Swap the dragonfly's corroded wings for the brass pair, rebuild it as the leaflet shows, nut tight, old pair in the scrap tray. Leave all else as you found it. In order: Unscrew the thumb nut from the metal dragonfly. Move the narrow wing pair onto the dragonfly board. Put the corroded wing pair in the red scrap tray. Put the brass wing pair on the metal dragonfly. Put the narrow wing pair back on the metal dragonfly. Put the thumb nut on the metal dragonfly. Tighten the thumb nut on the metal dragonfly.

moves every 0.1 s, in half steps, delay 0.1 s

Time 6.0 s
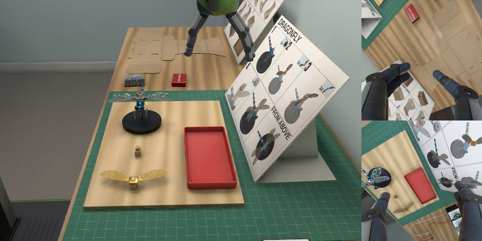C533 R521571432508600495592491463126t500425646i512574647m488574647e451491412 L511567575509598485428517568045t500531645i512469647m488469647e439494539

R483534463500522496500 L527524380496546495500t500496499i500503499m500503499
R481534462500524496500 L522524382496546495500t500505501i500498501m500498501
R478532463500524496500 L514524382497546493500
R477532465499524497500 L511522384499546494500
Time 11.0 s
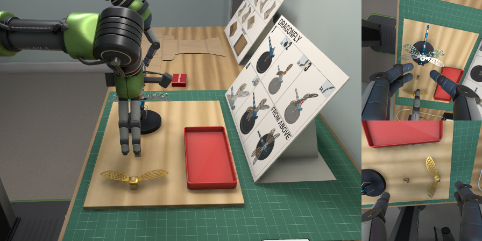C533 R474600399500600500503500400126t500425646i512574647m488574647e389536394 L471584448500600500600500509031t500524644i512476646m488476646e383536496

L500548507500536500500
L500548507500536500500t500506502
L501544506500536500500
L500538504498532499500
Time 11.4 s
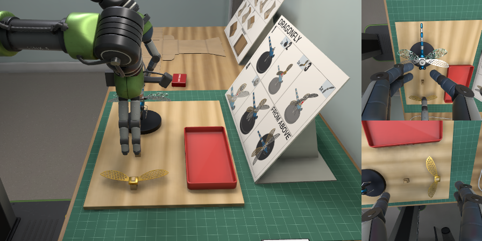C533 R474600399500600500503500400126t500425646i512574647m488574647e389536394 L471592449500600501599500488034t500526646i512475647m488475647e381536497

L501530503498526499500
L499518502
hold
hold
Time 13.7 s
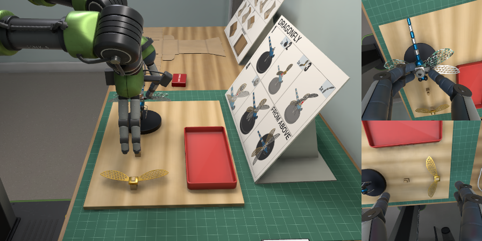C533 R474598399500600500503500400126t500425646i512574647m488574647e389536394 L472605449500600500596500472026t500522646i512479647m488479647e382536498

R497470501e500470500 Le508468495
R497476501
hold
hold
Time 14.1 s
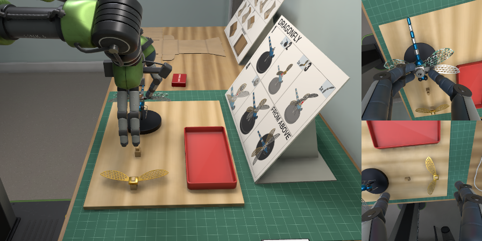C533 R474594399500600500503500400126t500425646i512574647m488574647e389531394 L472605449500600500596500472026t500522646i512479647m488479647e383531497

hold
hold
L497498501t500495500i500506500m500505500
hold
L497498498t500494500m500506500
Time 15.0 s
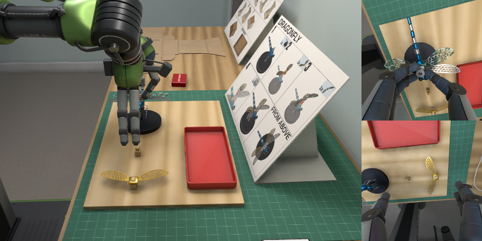C533 R474594399500600500503500400126t500425646i512574647m488574647e389531394 L472605449500600500596500472011t500514646i512486648m488487648e383531497

Lt500500499i500508499
Lt500493498i500506498m500506498
L500500500t500485494i500511495m500512496
Lt500478490i500517492m500518493
Lt500477488i500519490m500519492
Li500519491
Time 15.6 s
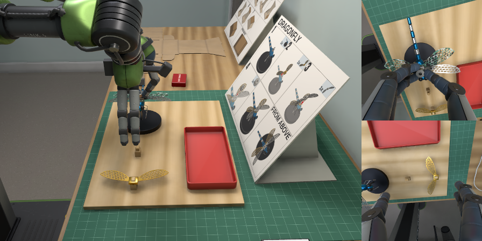C533 R474594399500600500503500400126t500425646i512574647m488574647e389531394 L472605449500600500596500472008t500512645i512488648m488487647e383531497

Lt500479489
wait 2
L497498501500494500500
L497498501500484500500
L499498502500474500500
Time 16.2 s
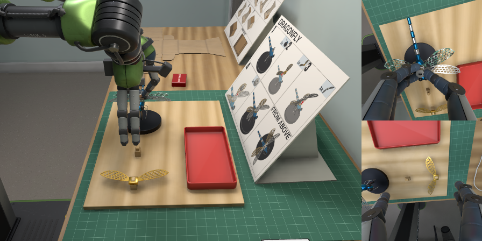C533 R474594399500600500503500400126t500425646i512574647m488574647e389531394 L472605449499600500596501472007t500512645i512488647m488487647e383531497

L499498502499468497500t500481491i500516493m500518493
L499498502499466497500t500479490i500517492m500520492
L497500501499466497500m500520491
L498500499498468499500
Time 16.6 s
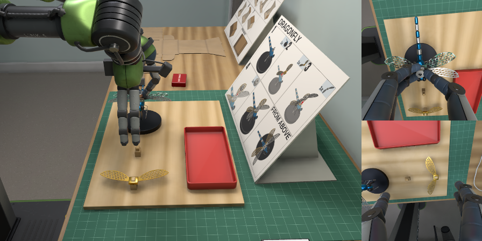C533 R474594399500600500503500400126t500425646i512574647m488574647e389531394 L472605449499600500599501488006t500512645i512490647m488487647e384530496

L498500499498472499500i500514493m500519492
L498500499500480500500
hold
hold
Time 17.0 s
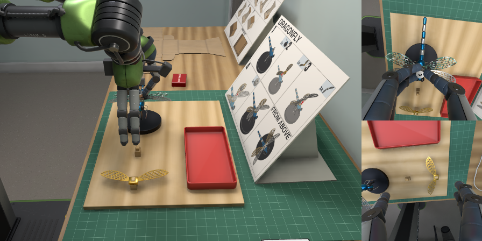C533 R474594399500600500503500400126t500425646i512574647m488574647e389531394 L472605449499600500600501504006t500512645i512492646m488486647e385530495

hold
L499500497t500481491i500510495m500519492
L499500494t500485493i500507497m500516494
Lt500487495i500504498m500514495
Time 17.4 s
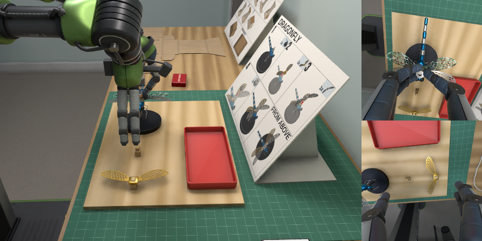C533 R474594399500600500503500400126t500425646i512574647m488574647e389531394 L472605449499600500600501506005t500512645i512492646m488486647e385530495

L499500494499498497500t500489496i500503499m500513496
L499500497499490497500t500490496i500502499m500512496
L499500497499480497500t500491496i500501499m500511496
L499500497498472499500t500492497i500500499m500510497
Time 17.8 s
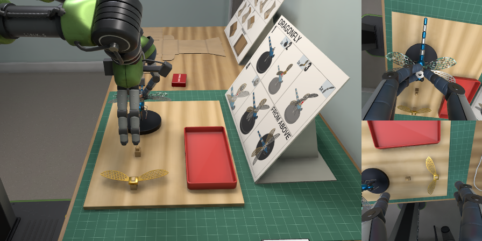C533 R474594399500600500503500400126t500425646i512574647m488574647e389531394 L472605449499600500600501507006t500512646i512492646m488486648e385530494

L499500497498468499500t500493498i500499500
L499500497498464499500
L499500497501462498500t500493497m500512496
L499502497501460498500m500512496
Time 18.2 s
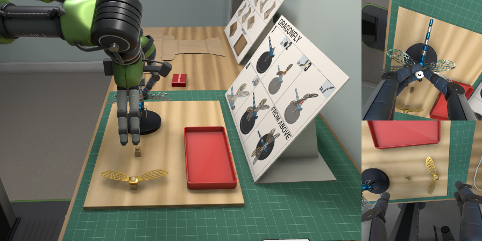C533 R474594399500600500503500400126t500425646i512574647m488574647e389531394 L472605449499600499597501523007t500512646i512491646m488484648e386530493

L500502500501458498500t500494497m500511496
L500502500500456500500t500495498i500499500
L500502500500456500500t500493498m500512496
L501502498500456500500t500491496i500505498m500513496
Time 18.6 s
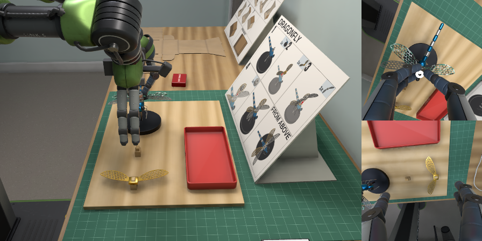C533 R474594399500600500503500400126t500425646i512574647m488574647e389531394 L472605449499600499589501545008t500512646i512491646m488483648e389529491

L500500500501456498500t500490496i500506498m500514496
L500500500501454498500t500491496i500505498
L500500500501454498500i500504499m500512496
L500500500500456500500t500493497i500503499m500511496
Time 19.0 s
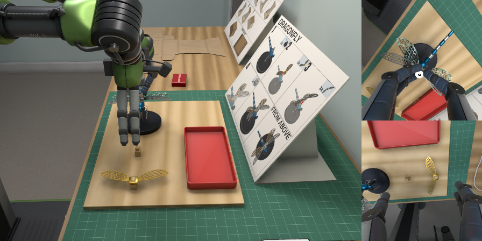C533 R474594399500600500503500400126t500425646i512574647m488574647e389531394 L472605449500600499575501566006t500511645i512492645m488484648e392527488

L499500502498458499500
L499500502498460499500i500502500
L499500502500460500500
L500500500500462500500
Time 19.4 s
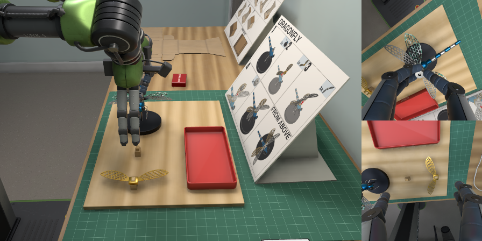C533 R474594399500600500503500400126t500425646i512574647m488574647e389531394 L472605449500600499556501583006t500511645i512493645m488484648e395526485

R499500502 L500500500500462500500
L500500500500466500500
L499500502500468500500
hold
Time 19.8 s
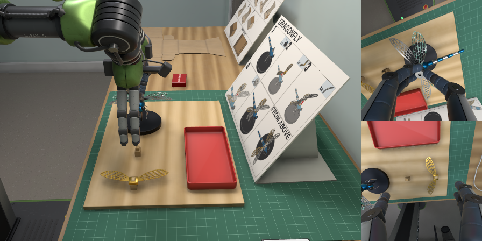C533 R474594399500600500503500400126t500425646i512574647m488574647e389531394 L471605449500600499538501593006t500511645i512493645m488484648e398524483

L501500503500488500500
hold
hold
hold
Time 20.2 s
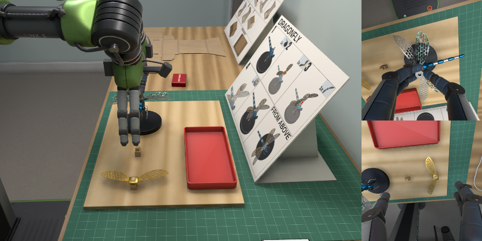C533 R474594399500600500503500400126t500425646i512574647m488574647e389531394 L471605449500600499529501596006t500511645i512493646m488484648e400523482

L499500502500488500500
L499500502500474500500
L500500500500464500500
L500500500500460500500
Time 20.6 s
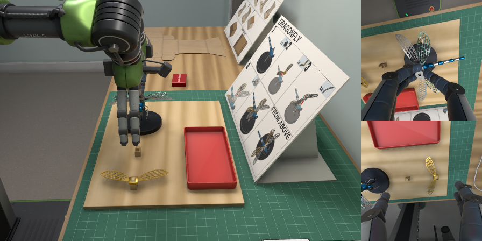C533 R474594399500600500503500400126t500425646i512574647m488574647e389531394 L471605449500600499521501598006t500511645i512493646m488484648e401522481

L500500500498458499500
L501500503498458499500
L501500503500458500500
L499500502500456500500
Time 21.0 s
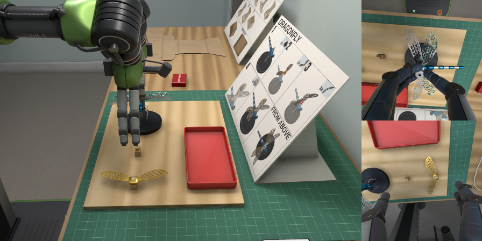C533 R474594399500600500503500400126t500425646i512574647m488574647e389531394 L471605449501600499497501600006t500512645i512493645m488485648e405520479

L502500501500454500500
L502500501500454500500
L501500503500454500500
L501500503500454500500
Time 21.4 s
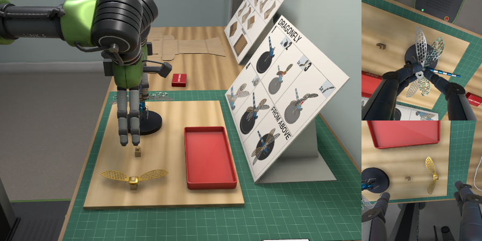C533 R474594399500600500503500400126t500425646i512574647m488574647e389531394 L471605448501600499472501596006t500512645i512493645m488485648e409518478

L499500502500454500500
L499500502500452500500t500492497i500502499m500512496
L498502503500452500500
L498502503499452502500
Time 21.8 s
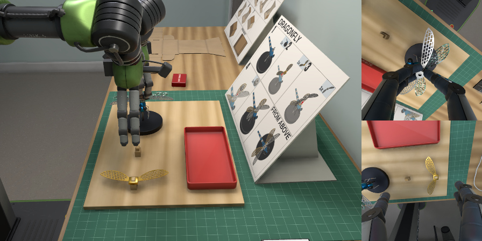C533 R474594399500600500503500400126t500425646i512574647m488574647e389531394 L471605448502600499448502585007t500512645i512493646m488484648e412515477

L500500504499452502500
L498500503501450503500
L500500504502450501500
L499500502500450500500
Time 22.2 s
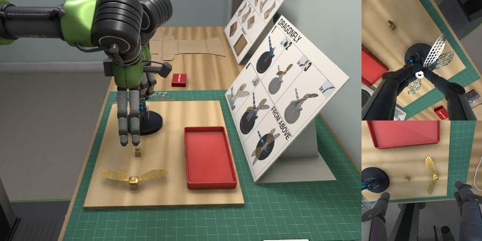C533 R474594399500600500503500400126t500425646i512574647m488574647e389531394 L471605448501600499427501568006t500512645i512493645m488484648e415513477

L498500503500452500500m500510497
L498500503500450500500
L498500503499450502500
L498500503499450502500
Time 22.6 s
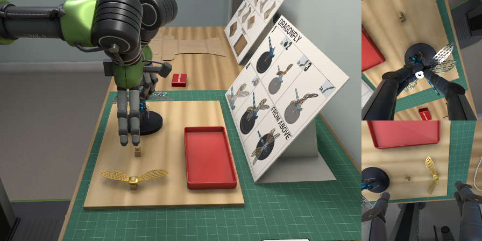C533 R474594399500600500503500400126t500425646i512574647m488574647e389531394 L471605447502600500411501545006t500512645i512493645m488484648e417512478

L498500503499452502500
L498500503500452500500
L498500503500452500500t500493497
L498500503498450499500
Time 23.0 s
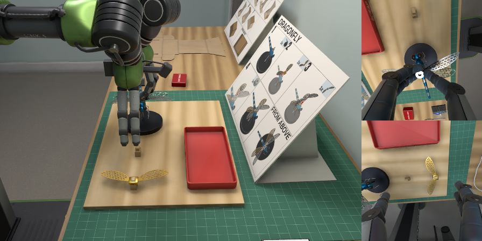C533 R474594399500600500503500400126t500425646i512574647m488574647e389531394 L472605447501600501402501518006t500512645i512493645m488484648e418513480

L498500503498452499500
L498502503497452501500
L499502502499452502500
L499502502499452502500t500492497i500503499
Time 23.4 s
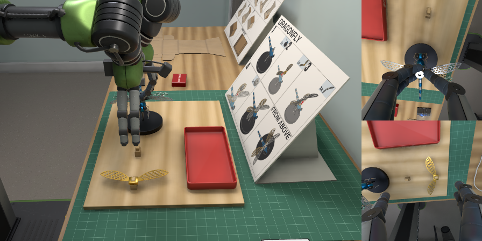C533 R474594399500600500503500400126t500425646i512574647m488574647e389531394 L472605447501600500400501491006t500512645i512493645m488484648e416515483

L499500502500452500500t500491497
L500500504500452500500
L498502503500454500500
L497502505497454501500
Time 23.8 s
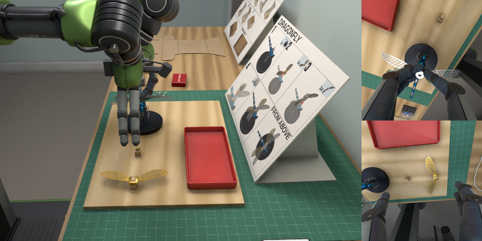C533 R474594399500600500503500400126t500425646i512574647m488574647e389531394 L472605447501600501407501464006t500512646i512494645m488485648e414517485

L498502503497454501500t500493498i500501500m500509497
L497502505497454501500t500494498i500499500
L497502505499456502500t500495498
L497502505499456502500t500495498i500498500m500509497
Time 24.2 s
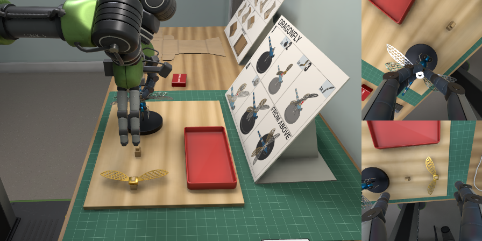C533 R474594399500600500503500400126t500425646i512574647m488574647e389531394 L473605447501600501419501442007t500512646i512494645m488483649e411519488

L498502503500456500500t500496498i500498501m500509497
L496502502500458500500
L498502503498458499500t500494498i500500501
L498502503498462499500t500492497i500502499m500510497
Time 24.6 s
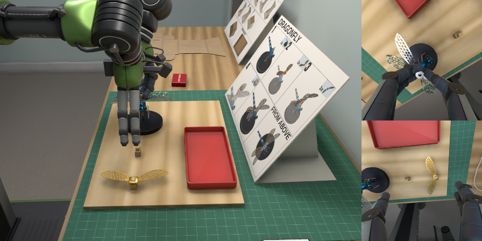C533 R474594399500600500503500400126t500425646i512574647m488574647e389531394 L473605447501600501435501424007t500512645i512493645m488484648e407522490

L496502502500472500500
hold
Lt500493497m500509497
hold
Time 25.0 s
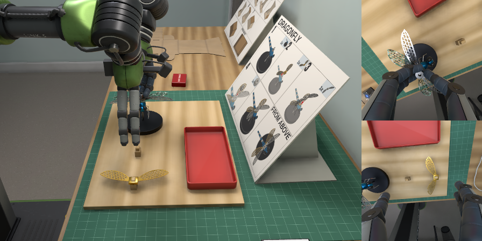C533 R474594399500600500503500400126t500425646i512574647m488574647e389531394 L473605447500600501447501415006t500512645i512494645m488484648e405523492

L495500504i500501500
Lm500510497
Lt500492497m500511496
L495502504498494499500i500502499
L498502503498482499500
L498500503499470502500
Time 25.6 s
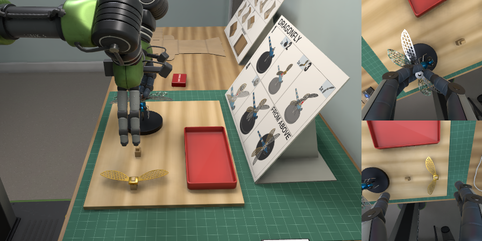C533 R474594399500600500503500400126t500425646i512574647m488574647e389531394 L473605447501600501448501415005t500511645i512494645m488484648e404524492

L498500503499462502500
L497500505500458500500
L497500505500456500500
L497500505500456500500
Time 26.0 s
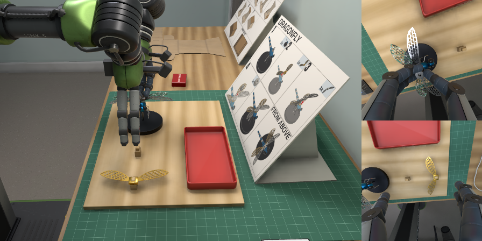C533 R474594399500600500503500400126t500425646i512574647m488574647e389531394 L473605447500600501465501406005t500511645i512494645m488484648e401525493

L498500503500456500500
L497500505500454500500
L497500505500454500500
L497500505498454499500
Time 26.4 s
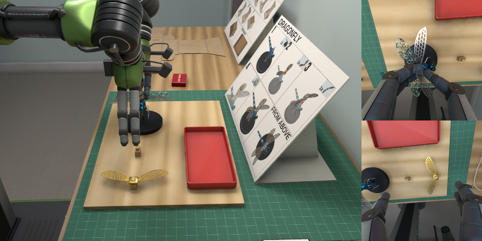C533 R474594399500600500503500400126t500425646i512574647m488574647e389531394 L473605447500600501490501400005t500512645i512494645m488485648e397527495

L498500503498454499500
L498500503500452500500
L498500503500452500500
L498500503500452500500
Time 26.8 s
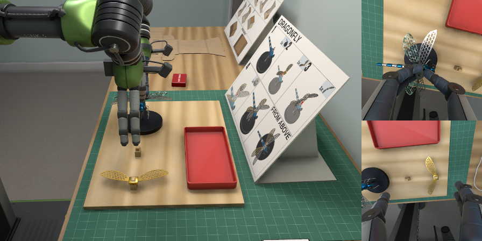C533 R474594399500600500503500400126t500425646i512574647m488574647e389531394 L473605448499600500517500401005t500512645i512494645m488485648e393528496

L498500503500454500500
L498500503500454500500
L496500502501456498500
L496502502499456497500
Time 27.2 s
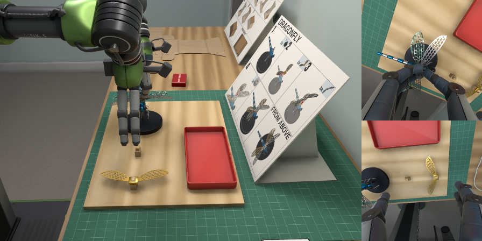C533 R474594399500600500503500400126t500425646i512574647m488574647e389531394 L473605448498600501543501410006t500512645i512494645m488484648e389529497

L496502502499456497500t500490496i500501500m500512496
L496502502498458499500
L496500502500460500500
L496500502500466500500
